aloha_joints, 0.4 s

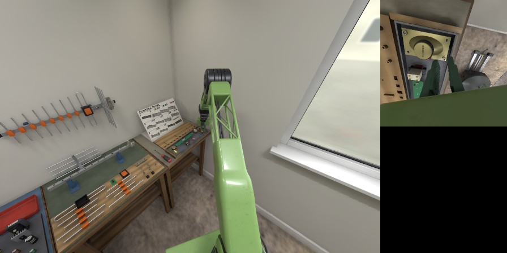R joints 14 52 87 0 41 17, 943 -227 29, 0 -1 -100, -52 -85 0, 19. Torso joints 615. Base. Camera 25 170 760, 79 -23 -56, -28 -96 0
[0.250, 0.912, 1.512, -0.007, 0.717, 0.302, 0.18, 0.615, 0.000, 0.000, 0.000]

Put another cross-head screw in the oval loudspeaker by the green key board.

[0.250, 0.908, 1.510, -0.007, 0.723, 0.302, 0.15, 0.615, 0.000, 0.000, 0.000]
